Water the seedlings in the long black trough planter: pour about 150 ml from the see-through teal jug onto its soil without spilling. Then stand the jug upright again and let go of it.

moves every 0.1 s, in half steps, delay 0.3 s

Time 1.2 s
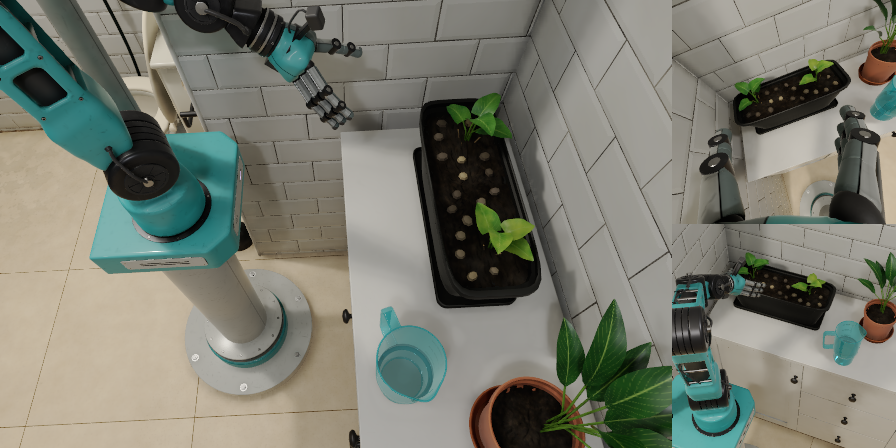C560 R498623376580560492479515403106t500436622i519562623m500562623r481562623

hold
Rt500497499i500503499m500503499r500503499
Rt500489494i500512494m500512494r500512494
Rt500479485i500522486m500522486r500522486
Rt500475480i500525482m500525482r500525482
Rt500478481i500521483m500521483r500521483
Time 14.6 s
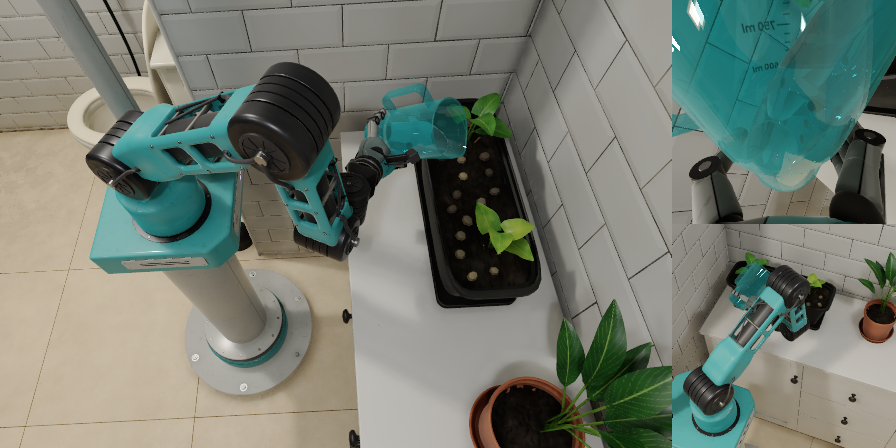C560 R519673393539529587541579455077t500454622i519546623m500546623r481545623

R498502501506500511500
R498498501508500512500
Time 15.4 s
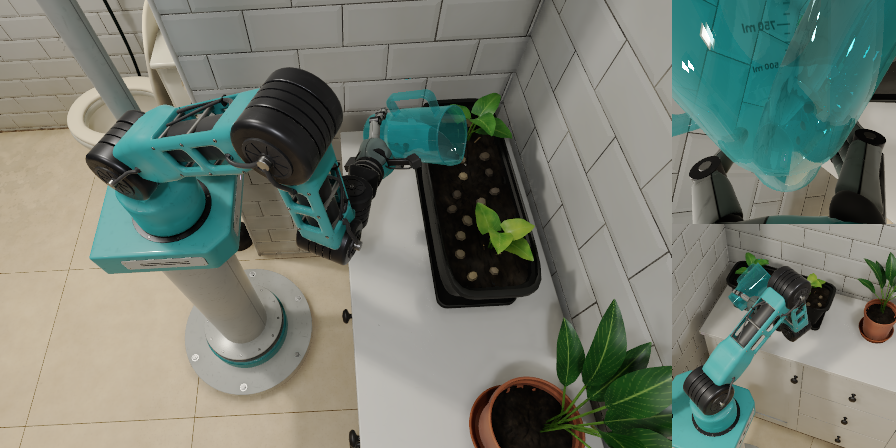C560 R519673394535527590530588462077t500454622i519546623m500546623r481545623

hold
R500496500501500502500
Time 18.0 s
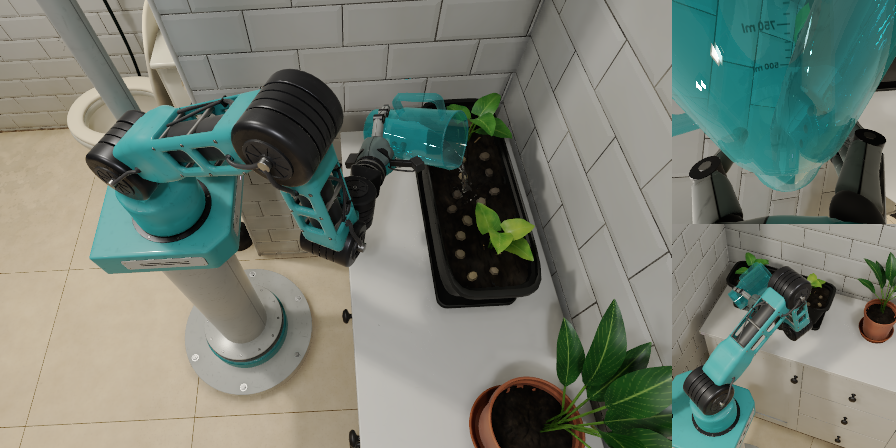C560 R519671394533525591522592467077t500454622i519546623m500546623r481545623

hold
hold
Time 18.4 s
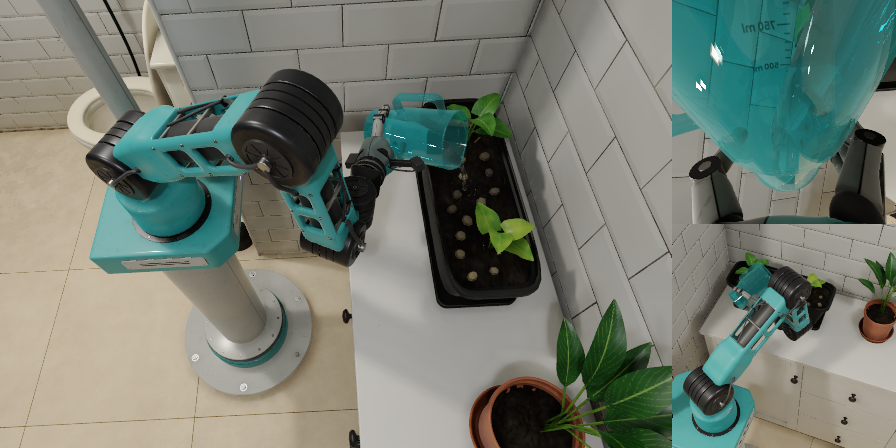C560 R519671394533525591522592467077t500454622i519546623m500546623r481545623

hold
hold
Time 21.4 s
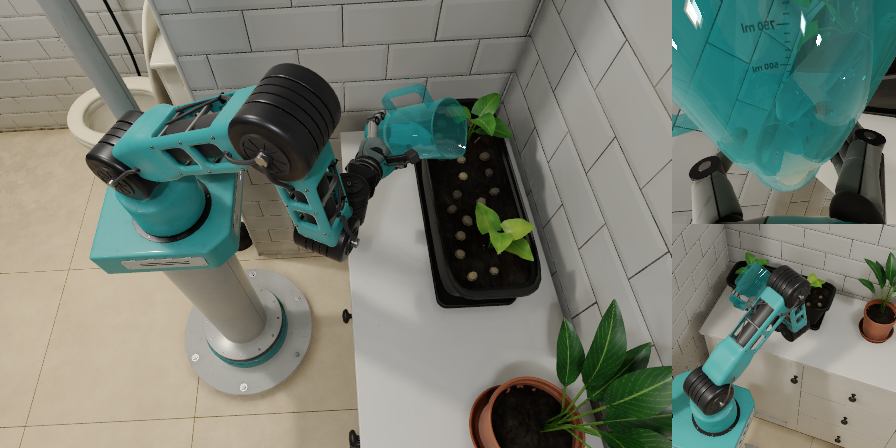C560 R520673393540529587543578455077t500454622i519546623m500546623r481545623

R500480444481508472500
R496480428481510472500
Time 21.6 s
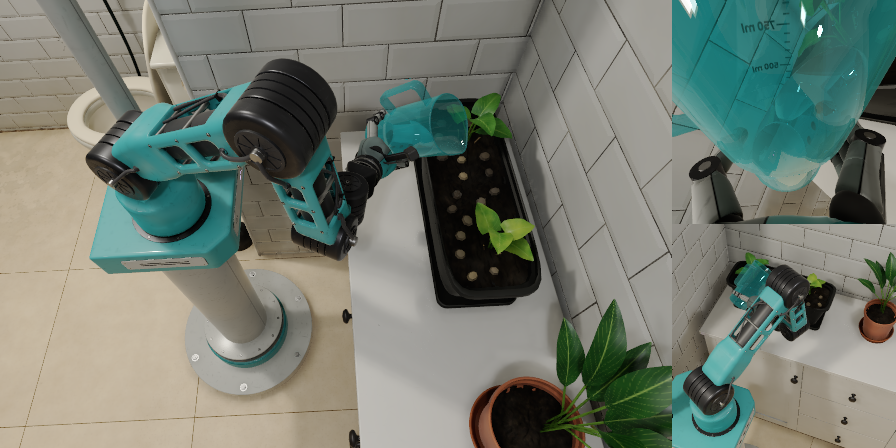C560 R520671391543530585548572450077t500454622i519546623m500546623r481545623

R496484414482512473500
R494486406483514475500
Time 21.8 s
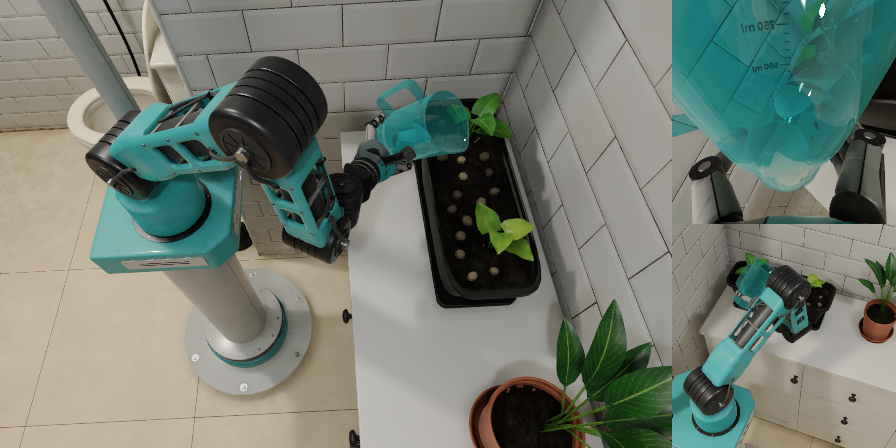C560 R520669385549531582554563444077t500454622i519546623m500546623r481545623

R494488402482516478500
R496492401483516480500
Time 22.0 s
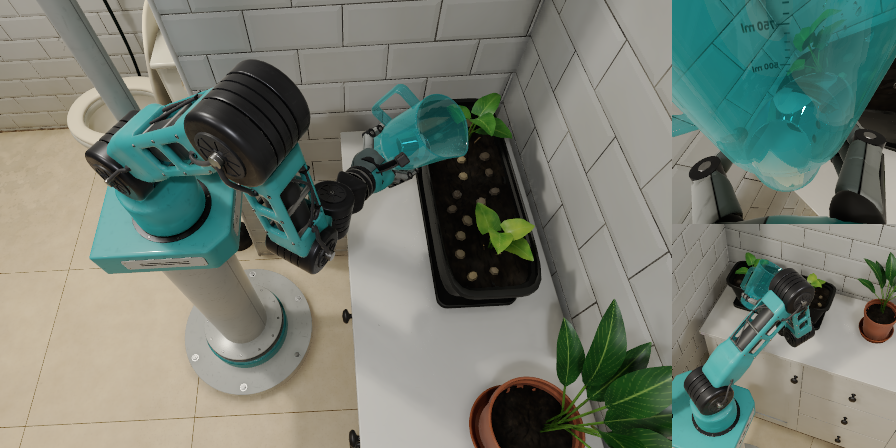C560 R520668376556531577557553437077t500454622i519546623m500546623r481545623

R496496401485516483500
R498500400485518485500
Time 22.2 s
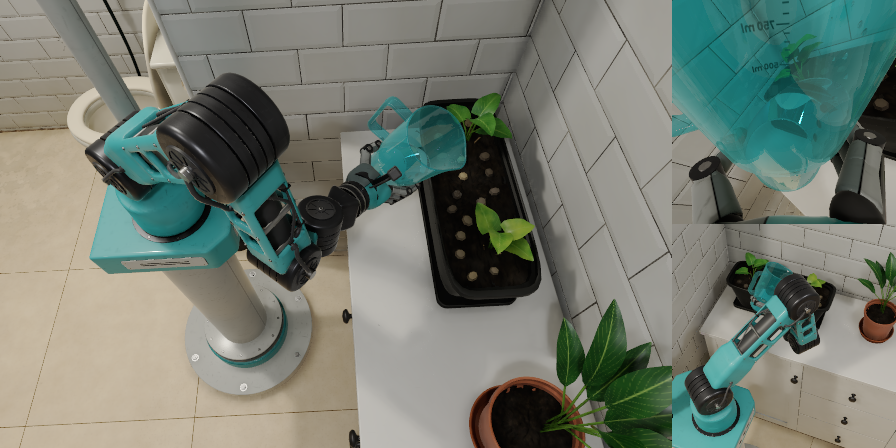C560 R519666365563531571558543431077t500454622i519546623m500546623r481545623

R499504402486520487500
R501508401486520487500
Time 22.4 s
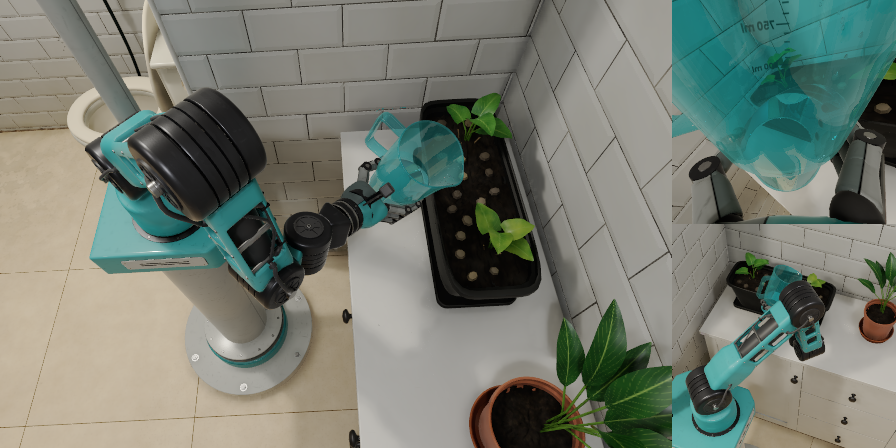C560 R519666354569530566556535425077t500454622i519546623m500546623r481545623

R501512402487518489500
R501516402488518490500
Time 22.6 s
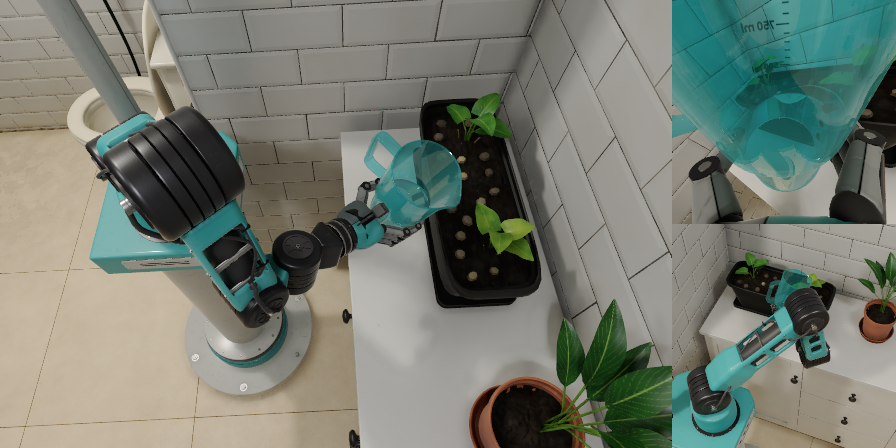C560 R519667342575530559552528419077t500454622i519546623m500546623r481545623

R501520405488520490500
R501524405486520491500
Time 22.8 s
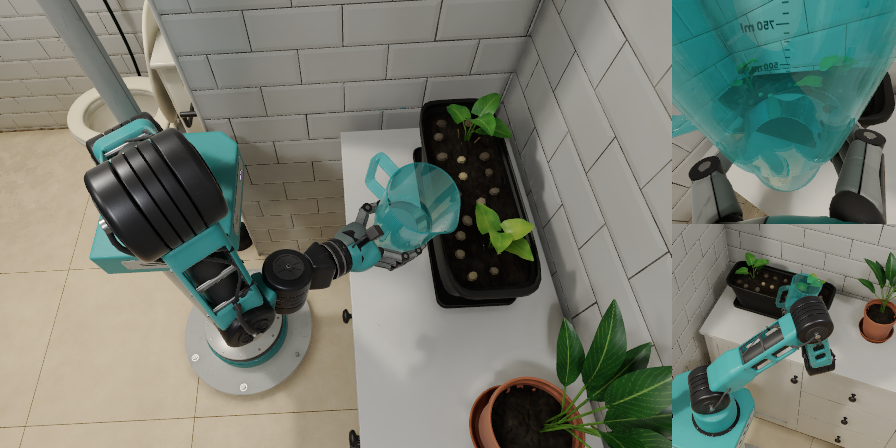C560 R519668331581529552547521414077t500454622i519546623m500546623r481545623

R501530407487520493500
R502538409490520494500
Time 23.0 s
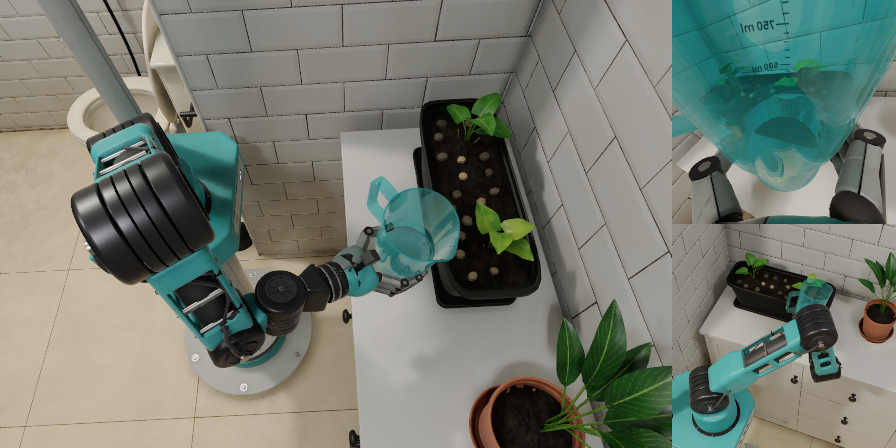C560 R520670321585528544542516410077t500454622i519546623m500546623r481545623

R502546413491520496500
R501554419491518496500
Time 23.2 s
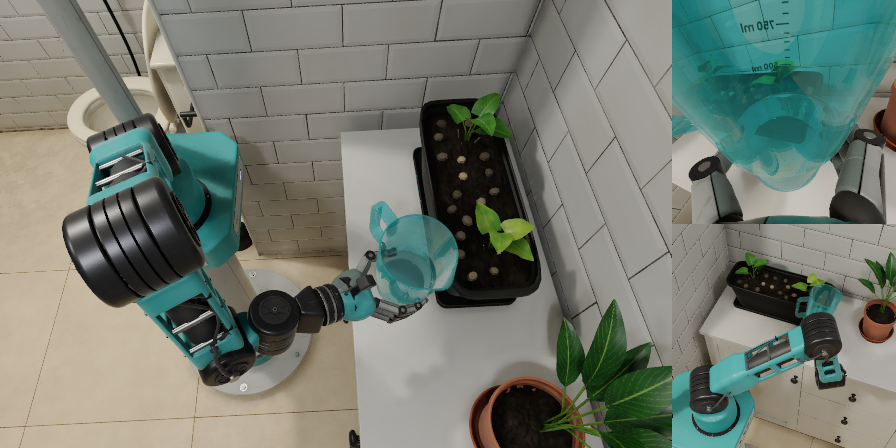C560 R520674310589528537535510407077t500454622i519546623m500546623r481545623

R501564428492516497500
R502572438494514497500
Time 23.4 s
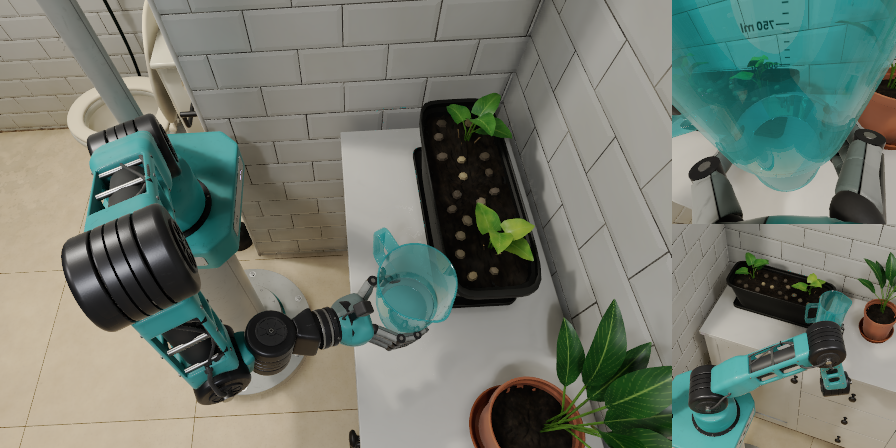C560 R520679300592527529528506404077t500453622i519546623m500546623r481545623

R501576454495512498500
R500576469497508499500
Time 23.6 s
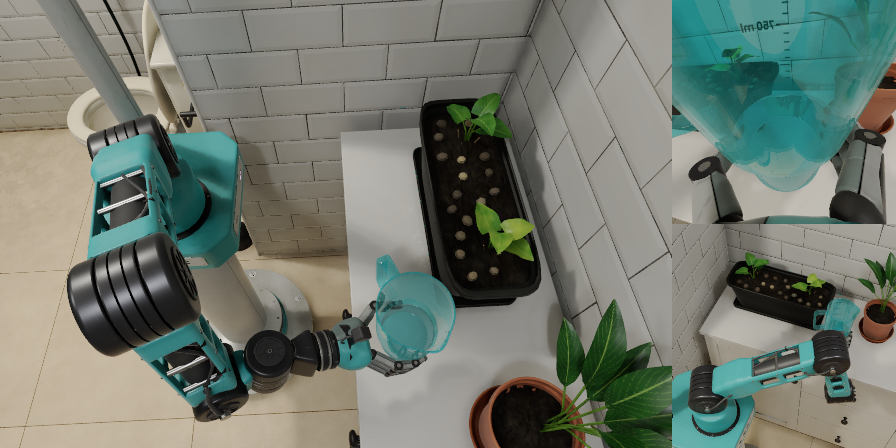C560 R520686292594526523523503403077t500453622i519546623m500545623r481545623

R500562482497506499500
R499550489
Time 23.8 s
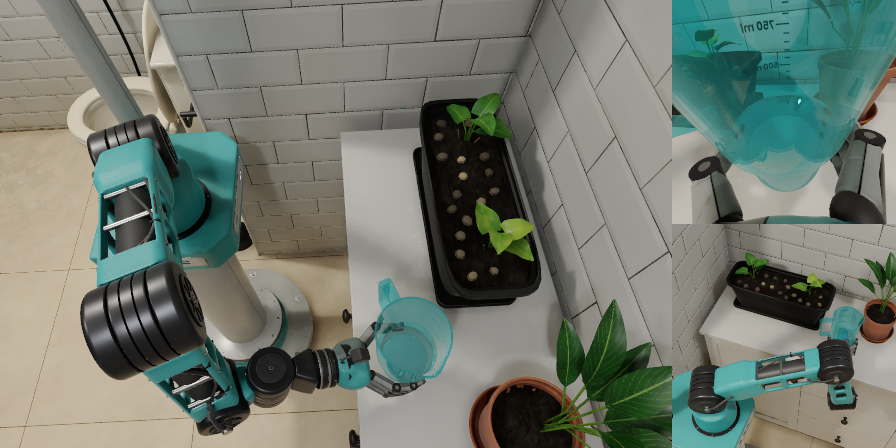C560 R521694286595526518518501402077t500453622i519546623m500545623r481545623

R500538496
R499530498
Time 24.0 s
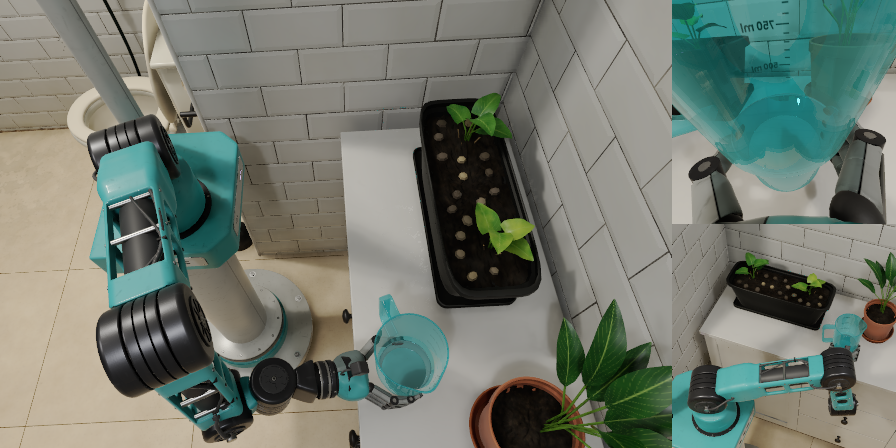C560 R521702284595526516516500401077t500453622i519546623m500545623r481545623

R500520500
R499512498
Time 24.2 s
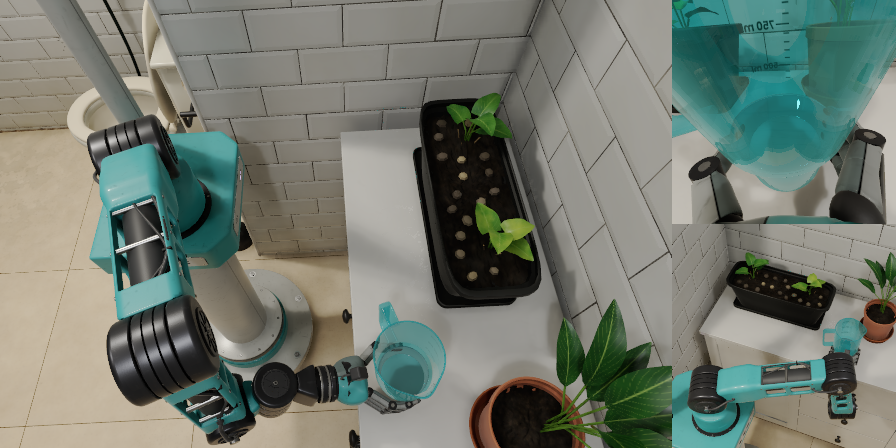C560 R521706283595526515516500401077t500453622i519546623m500545623r481545623

R500506500
hold
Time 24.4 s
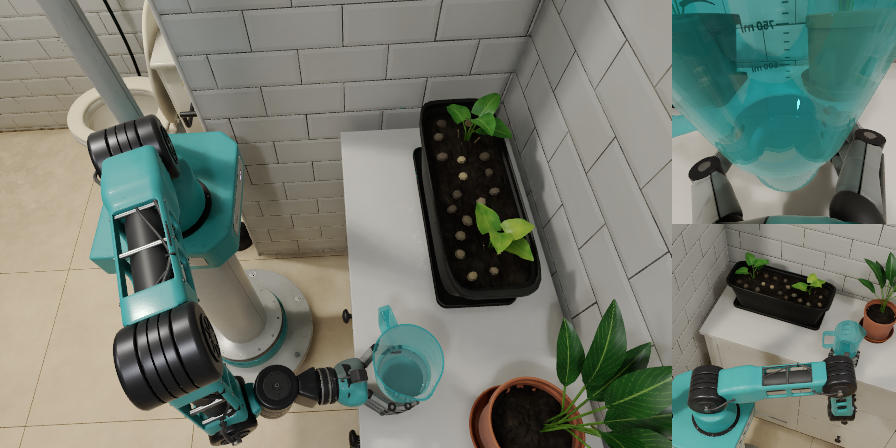C560 R521709283595526515516500401077t500453622i519546623m500545623r481545623

hold
R500498500
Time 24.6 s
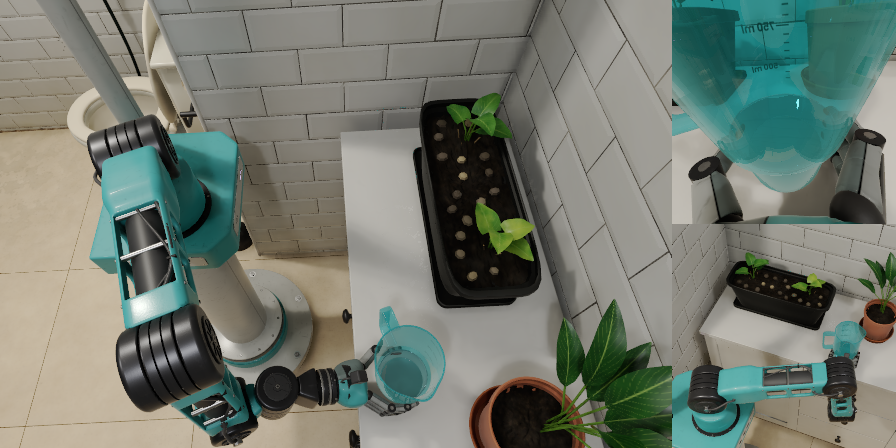C560 R521709283595526515516500401077t500453622i519546623m500545623r481544623

hold
R500500500
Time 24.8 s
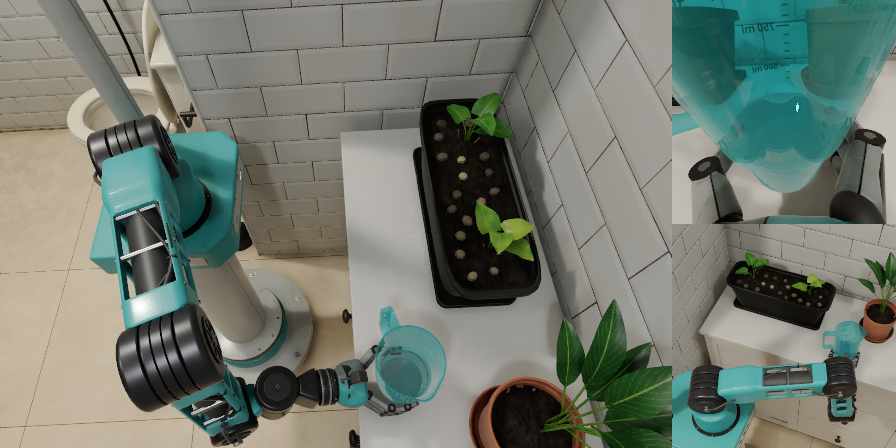C560 R521709283595526515516500401077t500453622i519546623m500545623r481544623

hold
R500498500
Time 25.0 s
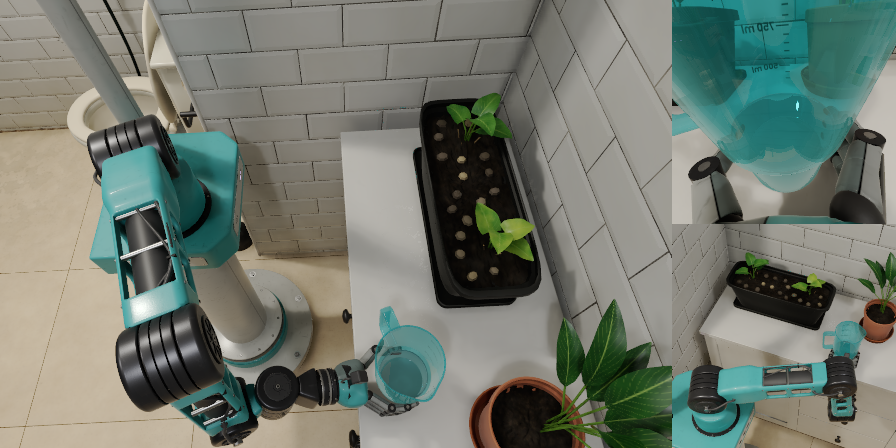C560 R521709283595526515516500401077t500453622i519546623m500545623r481544623

hold
hold
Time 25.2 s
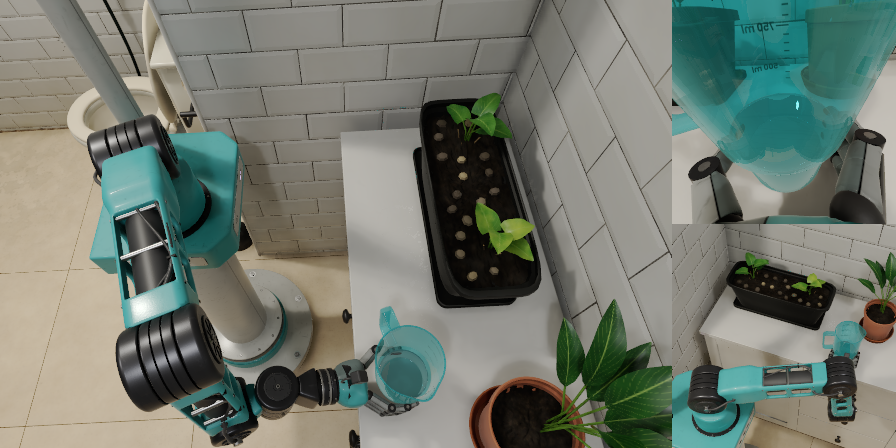C560 R521709283595526515516500401077t500453622i519546623m500545623r481544623

hold
Rt500530497m500482500r500482499
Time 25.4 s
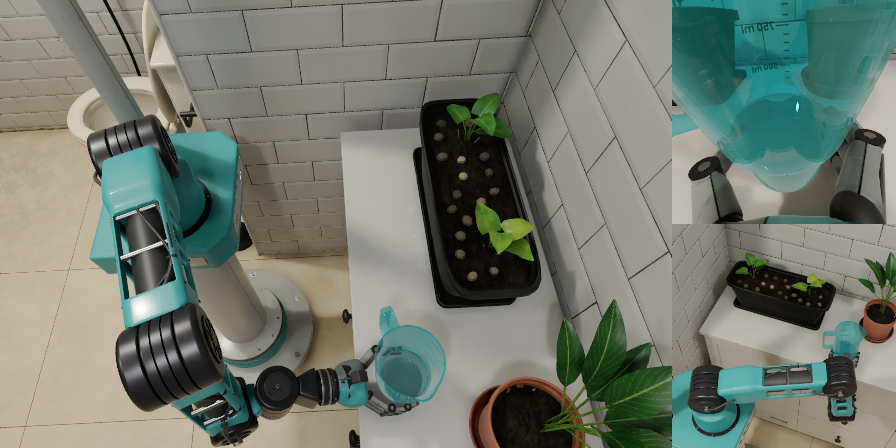C560 R521709283595526515516500401077t500453622i519546623m500545623r481544623

R500500500t500515500i500492500m500491500r500491500
Rt500499500i500500501m500500501r500500501
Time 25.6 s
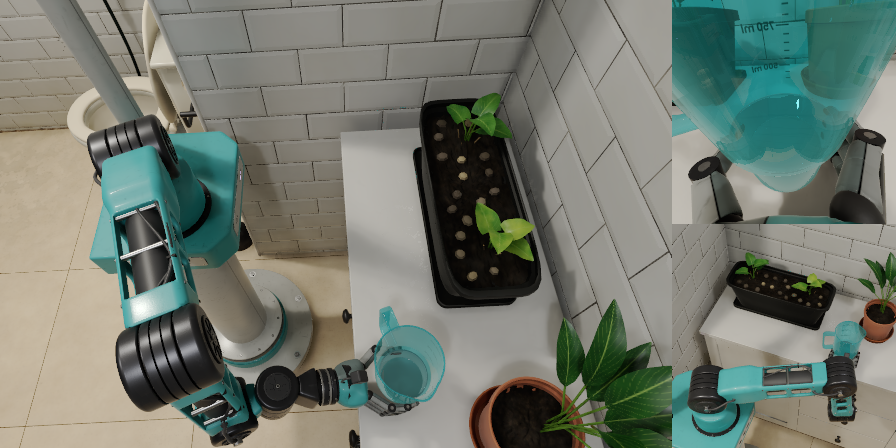C560 R521709283595526515516500401077t500453622i519546623m500545623r481544623

Ri500501500m500501500r500501500
Ri500501500m500501500
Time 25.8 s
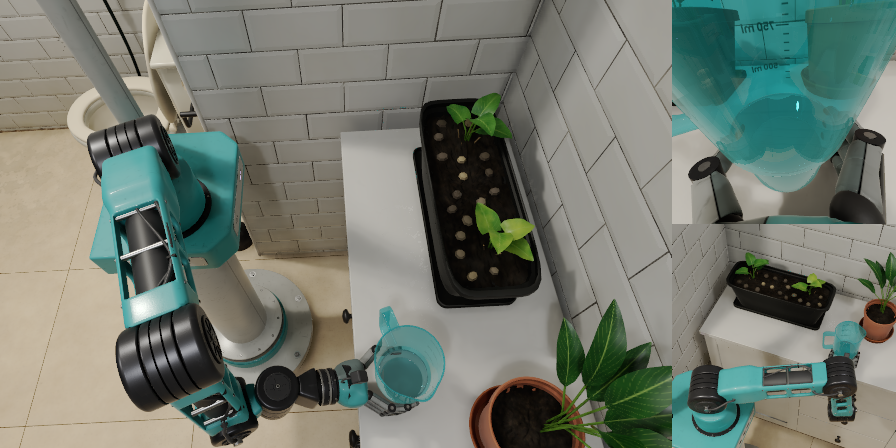C560 R521709283595526515516500401078t500453622i519546623m500545623r481545623

Rt500500501r500501500
Rt500499500i500501500m500501500r500501500
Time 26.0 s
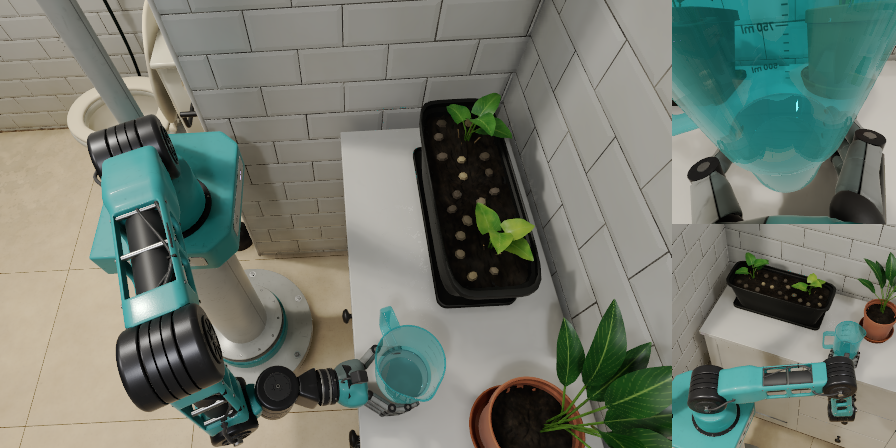C560 R521709283595526515516500401081t500451621i519547623m500547623r481546623

Rt500495500i500505500m500505500r500505500
Rt500492500i500509500m500508500r500508500
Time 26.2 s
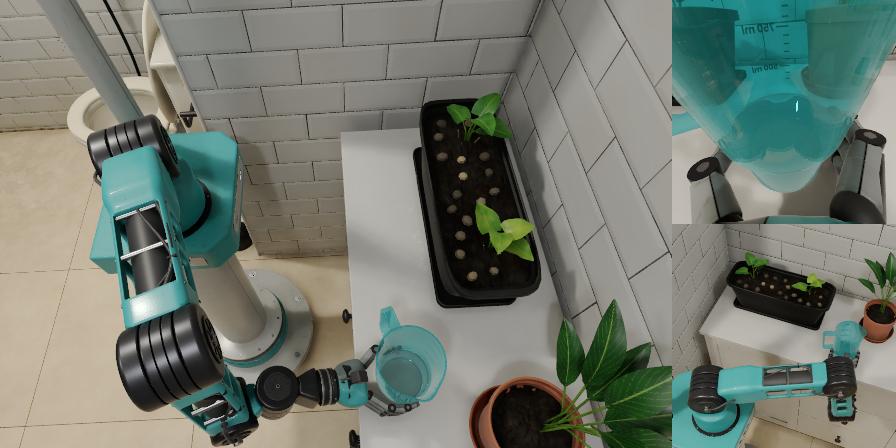C560 R521709283595526515516500401082t500451621i519548623m500547623r481546623

Rt500490500i500511500m500510500r500510500
Rt500491500i500510500m500511500r500508501
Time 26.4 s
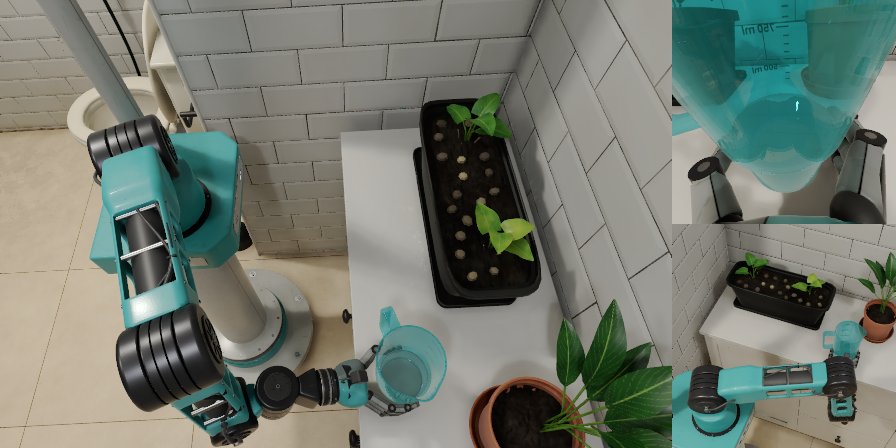C560 R521709283595526515516500401084t500450622i519549623m500548623r481548623

Rt500493500m500506500r500508500
Rm500504500
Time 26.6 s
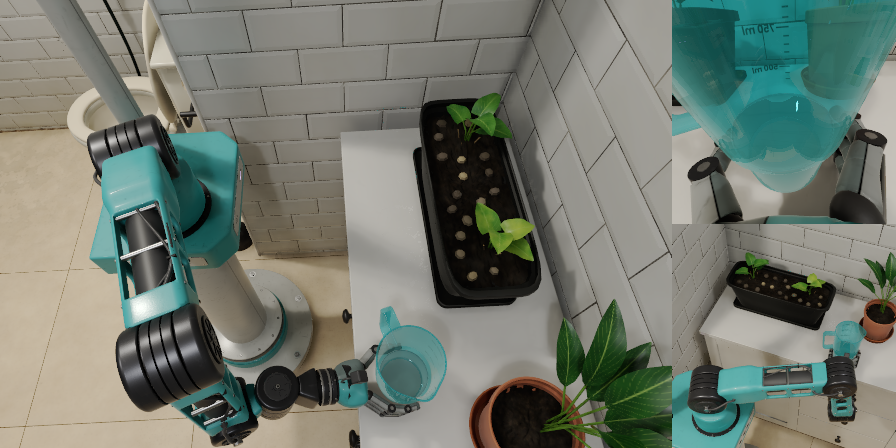C560 R521709283595526515516500401096t500444622i519556623m500554623r481554623

hold
hold
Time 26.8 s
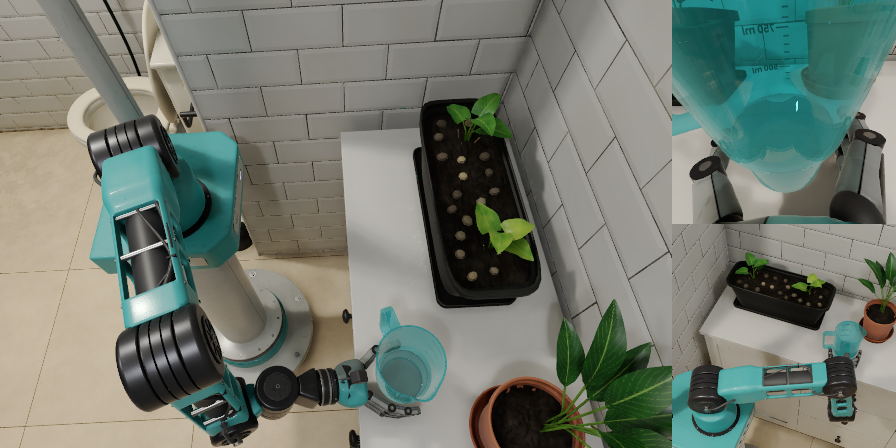C560 R521709283595526515516500401106t500439622i519562623m500561623r481559623

hold
Rm500499500
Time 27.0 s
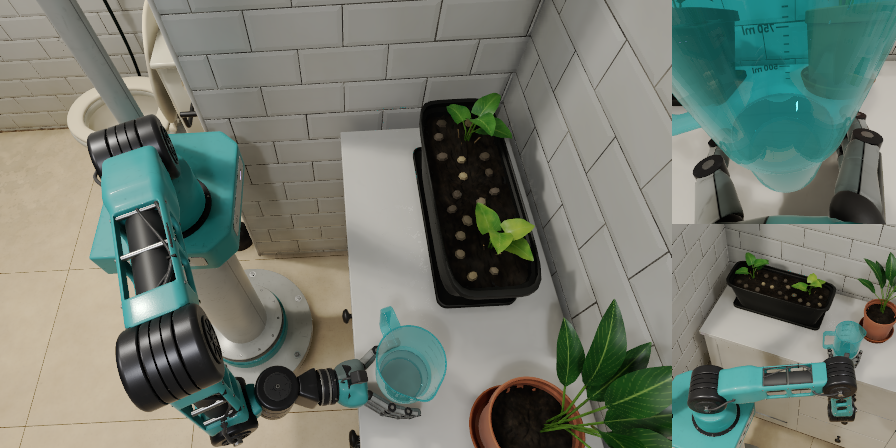C560 R521709283595526515516500401106t500438622i519562623m500562623r481562623

R496502500t500496499i500503499m500503499r500503499
R487502497t500493497i500506497m500506497r500507497
